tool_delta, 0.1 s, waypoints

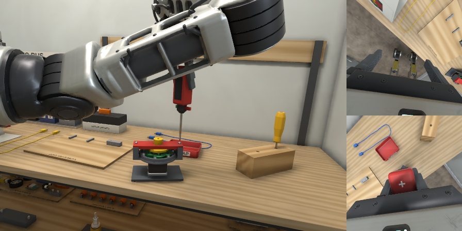R 33 47 632, 24 93 28, 76 0 -65, 42. L -584 37 687, 0 100 0, 97 0 25, 110. Base. Camera 1176, 1 22 98, 100 -5 0

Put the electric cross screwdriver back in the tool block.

R505501491499500501490 L500499501 B500500500
